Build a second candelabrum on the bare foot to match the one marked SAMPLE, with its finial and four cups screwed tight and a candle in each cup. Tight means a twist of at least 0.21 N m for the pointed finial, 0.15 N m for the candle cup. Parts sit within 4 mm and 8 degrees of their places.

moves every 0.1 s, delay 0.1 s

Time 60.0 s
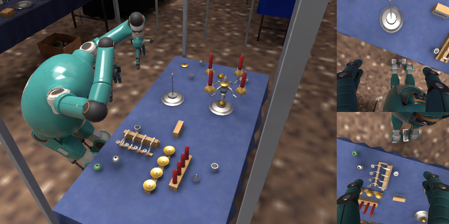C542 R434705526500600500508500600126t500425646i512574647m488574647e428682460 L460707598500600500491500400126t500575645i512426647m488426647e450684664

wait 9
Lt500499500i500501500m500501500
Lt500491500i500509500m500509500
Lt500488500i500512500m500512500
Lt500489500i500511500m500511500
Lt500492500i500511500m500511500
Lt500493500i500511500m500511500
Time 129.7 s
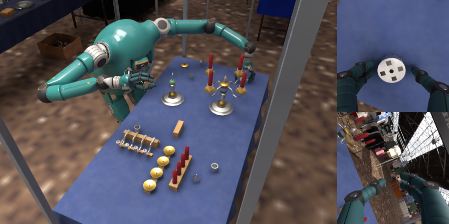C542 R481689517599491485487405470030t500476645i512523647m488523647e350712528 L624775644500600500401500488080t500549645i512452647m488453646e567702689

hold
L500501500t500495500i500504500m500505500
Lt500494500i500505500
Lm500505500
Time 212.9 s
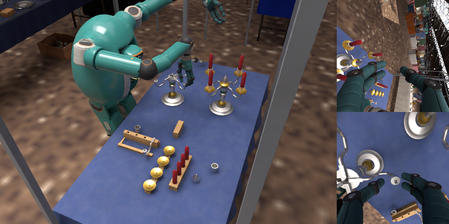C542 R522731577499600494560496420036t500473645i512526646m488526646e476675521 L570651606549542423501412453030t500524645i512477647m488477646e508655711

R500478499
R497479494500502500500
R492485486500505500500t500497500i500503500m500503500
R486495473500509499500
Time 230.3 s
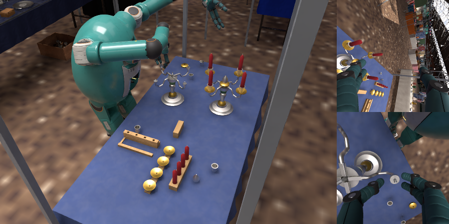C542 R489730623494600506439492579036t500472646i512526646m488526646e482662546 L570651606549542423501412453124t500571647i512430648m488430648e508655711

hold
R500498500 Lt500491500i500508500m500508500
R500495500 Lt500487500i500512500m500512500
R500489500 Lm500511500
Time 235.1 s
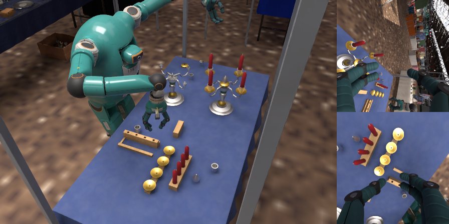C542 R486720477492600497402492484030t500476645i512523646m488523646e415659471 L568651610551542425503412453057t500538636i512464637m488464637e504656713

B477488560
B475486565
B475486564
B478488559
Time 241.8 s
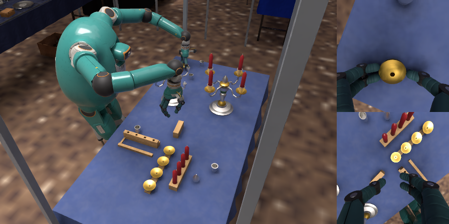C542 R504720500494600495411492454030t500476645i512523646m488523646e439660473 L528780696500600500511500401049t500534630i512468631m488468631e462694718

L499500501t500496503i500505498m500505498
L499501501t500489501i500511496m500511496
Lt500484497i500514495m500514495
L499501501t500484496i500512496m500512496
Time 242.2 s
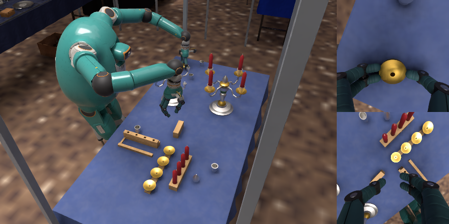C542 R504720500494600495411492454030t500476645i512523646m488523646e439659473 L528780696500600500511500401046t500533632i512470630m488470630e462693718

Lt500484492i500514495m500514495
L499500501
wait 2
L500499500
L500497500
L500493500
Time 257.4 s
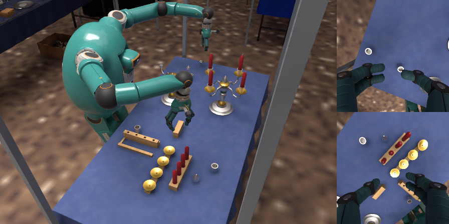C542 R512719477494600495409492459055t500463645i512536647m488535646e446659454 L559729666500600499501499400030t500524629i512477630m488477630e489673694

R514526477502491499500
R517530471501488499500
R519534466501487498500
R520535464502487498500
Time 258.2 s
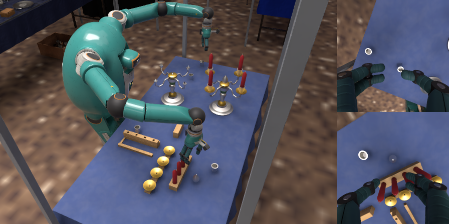C542 R526747453498600499428498431055t500463645i512536647m488535646e453673457 L559729666500600500501500400030t500524629i512477630m488477630e489673694

R508526487501492498500
R506522491501494499500
R504515494500496499500
R502510496500497499500
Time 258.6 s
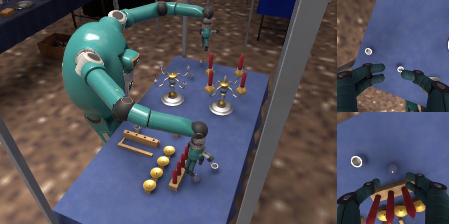C542 R530758448499600500436500423055t500463645i512536647m488535646e458681460 L559729666500600500501500400030t500524629i512477630m488477630e489673694

R501505498
R501502499
hold
hold
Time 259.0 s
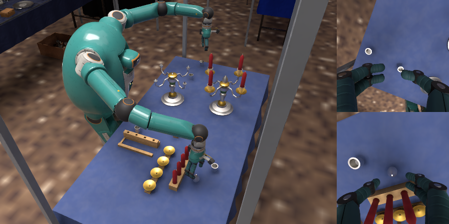C542 R530760447500600500438500422055t500463645i512536647m488535646e459683461 L559729666500600499501499400030t500524629i512477630m488477630e489673694

hold
R500505501
R500511501
R501519501
R502524501
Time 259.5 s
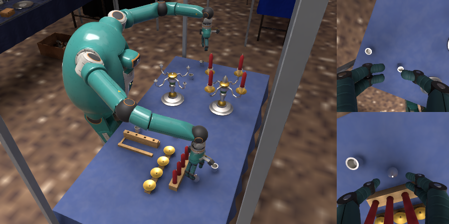C542 R530763447500600500438500422055t500463645i512536647m488535646e459684462 L559729666500600499501499400030t500524629i512477630m488477630e489673694

R501524501
R501520500
R500515500
R500512500
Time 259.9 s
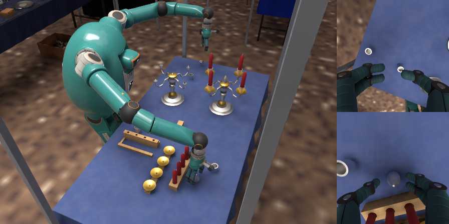C542 R531772447500600500438500422055t500463645i512536647m488535646e462690465 L559729666500600499501499400030t500524629i512477630m488477630e489673694

R500508500
R500504500
R500501500
hold
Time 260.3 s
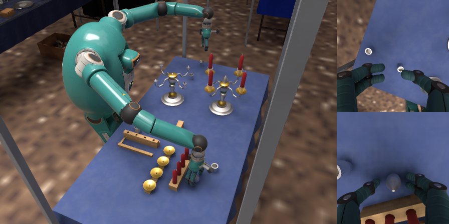C542 R531775447500600500438500422055t500463645i512536647m488535646e463692467 L559729666500600499501499400030t500524629i512477630m488477630e489673694

Rt500504500i500496500m500496500
Rt500505500i500495500m500495500
hold
Rt500505500i500495500m500495500
Rt500505500i500495500m500495500
Rt500505500i500495500m500495500
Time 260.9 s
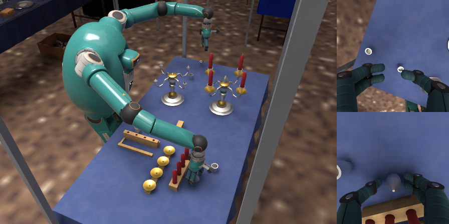C542 R531775447500600500438500422046t500468645i512531647m488531646e463692467 L559729666500600499501499400030t500524629i512477630m488477630e489673694

Rt500505500i500495500m500495500
Rt500505500i500495500m500495500
Rt500505500i500495500m500495500
Rt500505500i500495500m500495500
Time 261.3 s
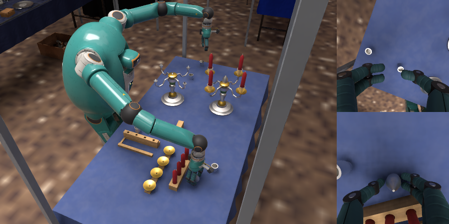C542 R531775447500600500438500422034t500474645i512525647m488525646e463692467 L559729666500600499501499400030t500524629i512477630m488477630e489673694

Rt500505500i500495500m500495500
Rt500505500i500495500m500495500
Rt500501500i500499500m500499500
Rt500510497i500493498m500493498
Rt500519492i500485495m500486495
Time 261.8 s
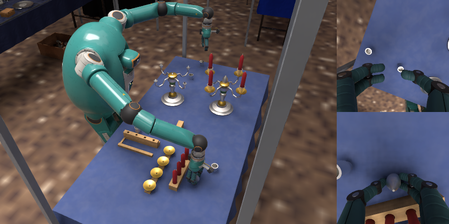C542 R531775447500600500438500422025t500478646i512521647m488521647e463692467 L559729666500600499501499400030t500524629i512477630m488477630e489673694

R500500500t500526488i500480492m500481492
R500498500t500524488
R500494500t500525489i500479492m500481493
R501489500t500524489m500481493
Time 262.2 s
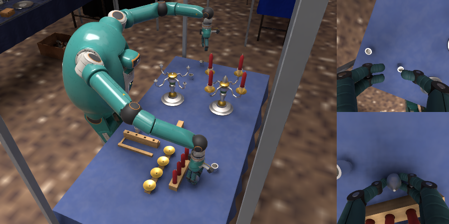C542 R531775447500600500438500422022t500481645i512520647m488519646e463692466 L559729666500600499501499400030t500524629i512477630m488477630e489673694

R501484500
R500481500
R500485500
R500491500
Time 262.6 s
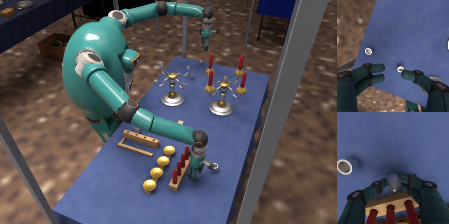C542 R531768447500600500438500422022t500481645i512520647m488519646e461688464 L559728666500600499501499400030t500524629i512477630m488477630e489673694

R500495501
hold
hold
hold
R499493502500497500500
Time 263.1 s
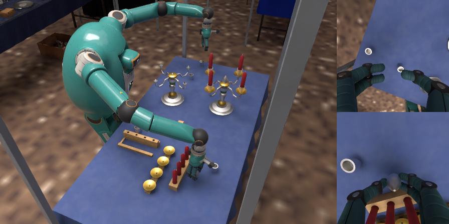C542 R531766447500600500438500422022t500481645i512520647m488519646e461687464 L559729666500600499501499400030t500524629i512477630m488477630e489673694

R499484503500494500500
R499471505500490500500
R498462508500486500500
R498456513500484500500
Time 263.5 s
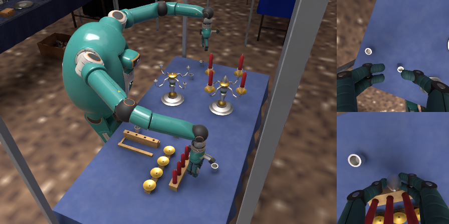C542 R531760449500600500445500417022t500481645i512520647m488519646e459683461 L559729666500600499501499400030t500524629i512477630m488477630e489673694

R497459519500482501500
R494467530500481500500
R492477540500481500500
R491484547500481500500
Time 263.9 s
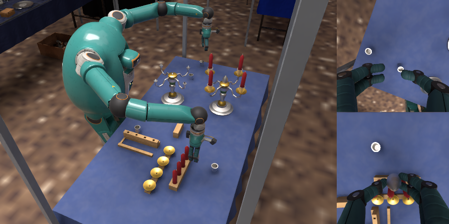C542 R529743457501600500469500405022t500481645i512520647m488519646e454673458 L559729666500600499501499400030t500524629i512477630m488477630e489673694

R493488552500481500500e501490501
R492490555500481500500
R491492555501482501500
R490493555501482501500
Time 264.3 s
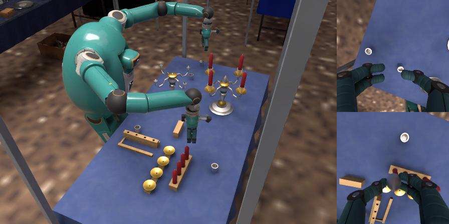C542 R525737479501600499497499400022t500481645i512520647m488519646e454669457 L559728666501600499501499400030t500524629i512477630m488477630e489673694

R490492555500481500500
R491491555500481500500
R491492553500481500500
R491492553501481500500
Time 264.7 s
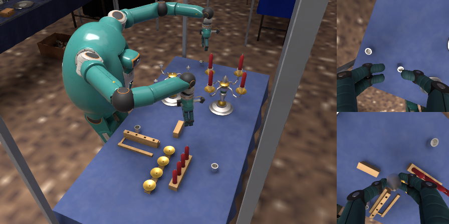C542 R521734503501600499525499403022t500481645i512520647m488519646e459669461 L559729666500600500501500400030t500524629i512477630m488477630e489673694

R490491555501481500500
R489491555500481501500
R490492554500481501500e526497525
R491492552500481500500
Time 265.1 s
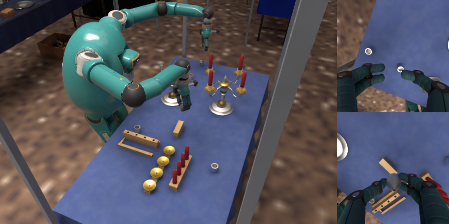C542 R516730527501600499552499414021t500481645i512520647m488519646e468669469 L559729666500600500501500400030t500524629i512477630m488477630e489673694

R491492552500481500500
R491491553500481500500i500478491
R491492553501482500500
R492492554501482500500
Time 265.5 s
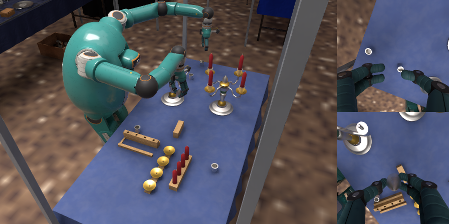C542 R512727550501600499574499433021t500481645i512520647m488519646e480668482 L559728666500600499501499400030t500524629i512477630m488477630e489673694

R492491555500481500500
R491491553500482500500
R490491549500483500500
R492491543501485500500
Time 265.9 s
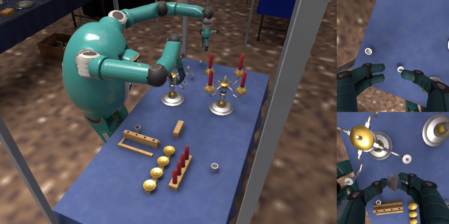C542 R508724573501600500590499456021t500481645i512520647m488519646e488668501 L559729666500600500501500400030t500524629i512477630m488477630e489673694

R494491536501487499500
R495493528500490499500
R495494522500492500500
R496496516501495500500
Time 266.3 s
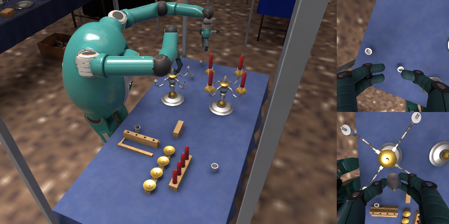C542 R505720589502600500597498474021t500481645i512520647m488519646e492665516 L559729666500600500501500400030t500524629i512477630m488477630e489673694

R498497511501497500500
R500498505500498500500
R500499502
hold
